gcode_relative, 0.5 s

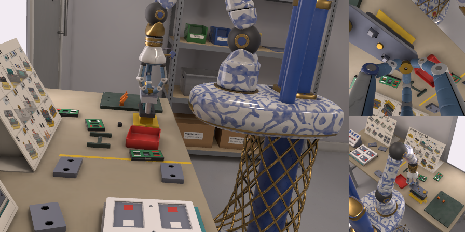R 364 -15 127, -2 -1 -100, -5 100 -1, 20, tips 0 -19 146, 16 7 147, -15 8 146. Base. Camera 570 1261 426, -22 -93 -29, -97 20 12

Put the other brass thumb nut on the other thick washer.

G91 G1 X1.8 Y-1.1 Z0.1 A0.0 B-0.2 C-60.6 S4.6
M100 (thumb) 0.0 0.9 -0.1
M100 (middle) -0.9 -0.8 -0.8
